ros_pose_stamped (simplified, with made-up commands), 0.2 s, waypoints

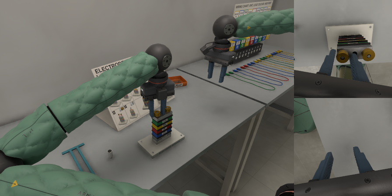R 631 8 221, 0 0 -100, 93 38 0, 46. L 529 308 164, 0 0 -100, 10 -100 0, 34. Camera -14 489 561, 83 -22 -51, -26 -96 -2
right_pose: {position: {x: 0.6307, y: 0.0076, z: 0.2206}, orientation: {x: -0.557, y: -0.830, z: 0.000, w: 0.001}}
right_gripper: {position: 0.0462}
left_pose: {position: {x: 0.5295, y: 0.3077, z: 0.1635}, orientation: {x: 0.999, y: 0.048, z: -0.001, w: 0.001}}
left_gripper: {position: 0.0337}

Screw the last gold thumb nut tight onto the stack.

right_pose: {position: {x: 0.6308, y: 0.0074, z: 0.2207}, orientation: {x: -0.557, y: -0.830, z: 0.000, w: 0.001}}
left_pose: {position: {x: 0.5302, y: 0.3079, z: 0.1639}, orientation: {x: 0.959, y: 0.284, z: -0.002, w: 0.002}}
